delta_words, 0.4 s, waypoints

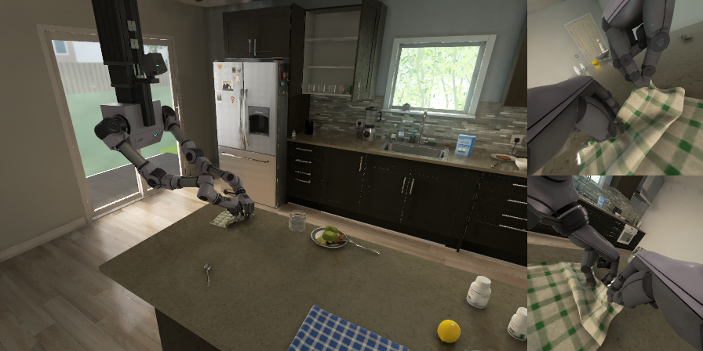R -159 781 1381, 21 96 18, 95 -24 18, 0, tips 14 41 125, 20 48 125, 5 50 126, -12 43 55, -28 40 51. L -107 829 1421, 5 94 -34, -60 30 74, 11, tips 15 -31 124, 21 -59 125, 5 -56 125, -11 -40 66, -27 -37 59. Base. Camera 852, 0 37 93, 100 0 0

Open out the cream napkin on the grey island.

R right 0t505532484i499486493m500483490r500500500l500500500 L right 1 near 1 close 11t500494500i500508500m500508500r500500500l500500500 B500500500
